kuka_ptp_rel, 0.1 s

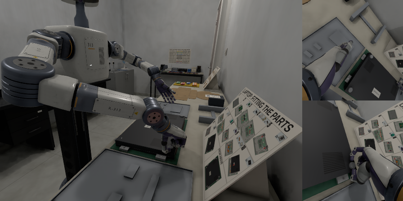R joints 67 46 -89 83 89 -35 -20, 606 -188 18, 2 2 -100, 63 77 3, 11, tips 7 29 106, 29 64 108, 6 45 69, -10 42 62, -22 41 56. L joints 6 77 -29 127 52 -43 129, 465 256 111, 30 -81 -50, -54 -58 61, 30, tips 56 -104 74, 27 -143 97, 4 -154 102, -18 -145 97, -40 -123 85. Torso joints 720. Base. Camera 688 -690 380, -31 90 -30, 94 33 3

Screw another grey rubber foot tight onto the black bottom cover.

R: GRIP(1.8)
R: SET_thumb({thumb_x 2.4, thumb_y 3.0, thumb_z -1.1})
R: SET_index({index_x -2.2, index_y -2.9, index_z -1.9})
